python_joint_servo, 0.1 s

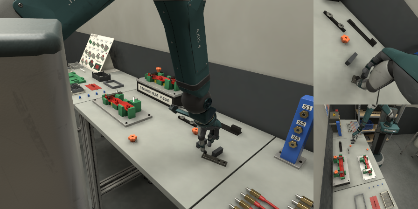R joints 72 45 114 -15 0, 247 -511 37, 0 0 -100, 31 -95 0, 12, tips 15 28 124, 15 66 126, 6 44 74. Torso joints 736. Base. Camera -200 -120 445, 83 -37 -42, -39 -92 3
arm.servo_j([1.248, 0.783, 1.982, -0.266, 0.004])
arm.gripper.move(0.012)
arm.move_thumb(0.015, 0.028, 0.124)
arm.move_index(0.015, 0.066, 0.126)
arm.move_middle(0.006, 0.044, 0.074)
torso.move(0.736)
base.move(0.000, 0.000, 0.000)

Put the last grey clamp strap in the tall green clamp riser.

arm.servo_j([1.247, 0.784, 1.982, -0.268, 0.005])
